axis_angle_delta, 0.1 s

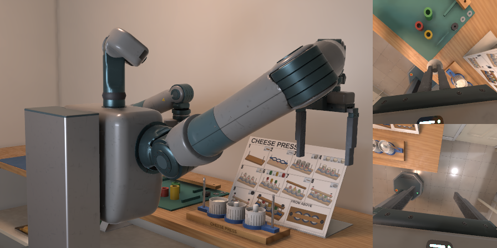R 352 -482 330, 0 0 -100, 0 -100 0, 128. L 505 203 178, 0 0 -100, 79 -61 0, 17. Base. Camera -814 -1181 592, 69 71 -14, 72 -70 1

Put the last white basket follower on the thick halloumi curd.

right position: 0.0 0.0 0.0; rotation: 0.47 -0.88 -0.01 0.1
left position: 0.2 -6.4 2.7; rotation: -0.95 -0.01 -0.30 0.2; gripper: 1.0
base: 0.0 0.0 0.0
